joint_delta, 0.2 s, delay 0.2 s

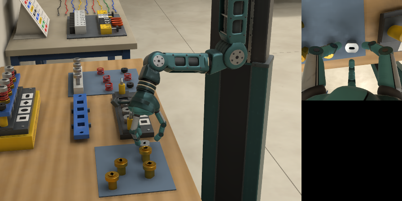R joints 50 -8 105 27 -67 135, 312 -202 891, 1 0 -100, -99 16 -1, 60, tips 0 -38 152, 33 19 152, -33 19 153. Torso joints 832. Base. Camera 1592 364 1627, -84 -36 -40, -38 92 -1

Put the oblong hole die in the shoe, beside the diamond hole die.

R499502478502517488492t500504500i496498500m504497500 B500500500
